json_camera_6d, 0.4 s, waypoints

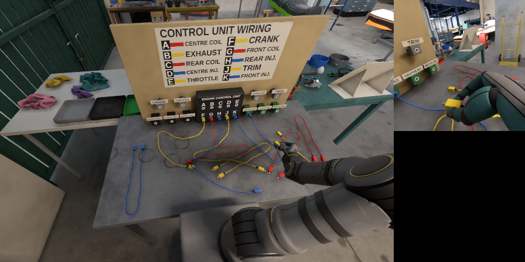R 374 61 738, -32 -19 93, 92 -29 25, 3, tips 12 28 104, 13 50 105, 6 37 53. Base. Head -8 49. Camera 706, 0 -66 -76
{"arm": {"position": [0.374, 0.061, 0.738], "rotation": [-0.222, -0.937, -0.271, 0.922, -0.293, 0.254], "gripper": 0.003, "thumb": [0.012, 0.028, 0.104], "index": [0.013, 0.050, 0.105], "middle": [0.006, 0.037, 0.053]}, "base": [0.000, 0.000, 0.000], "head": [-0.142, 0.855]}

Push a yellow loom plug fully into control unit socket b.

{"arm": {"position": [0.372, 0.062, 0.735], "rotation": [-0.225, -0.936, -0.272, 0.922, -0.294, 0.252], "gripper": 0.000, "thumb": [0.014, 0.041, 0.100], "index": [0.015, 0.037, 0.101], "middle": [0.006, 0.038, 0.053]}, "base": [-0.031, 0.092, -0.002], "head": [-0.142, 0.855]}
